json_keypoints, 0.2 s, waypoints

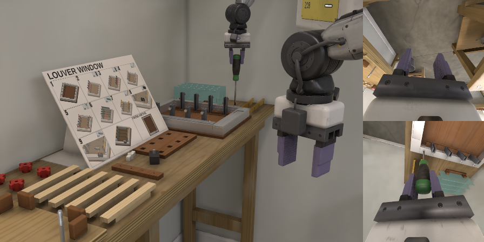R 154 -557 228, -1 -1 -100, 99 -16 -1, 29. L 266 400 200, 0 1 -100, -58 82 0, 52. Base. Camera 527 1003 453, -10 -95 -28, -99 10 0
{"right": {"points": [155.4, -556.0, 348.5, 130.3, -552.7, 228.7, 178.2, -560.6, 228.3]}, "left": {"points": [265.6, 399.7, 320.1, 245.3, 429.8, 200.3, 286.6, 371.1, 200.0]}, "base": [0.0, 0.0, 0.000]}

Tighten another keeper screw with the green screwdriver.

{"right": {"points": [152.2, -556.5, 345.5, 142.1, -554.7, 225.5, 162.2, -558.6, 225.5]}, "left": {"points": [265.5, 399.8, 320.3, 245.2, 430.0, 200.4, 286.5, 371.3, 200.1]}, "base": [0.1, 0.1, 0.000]}
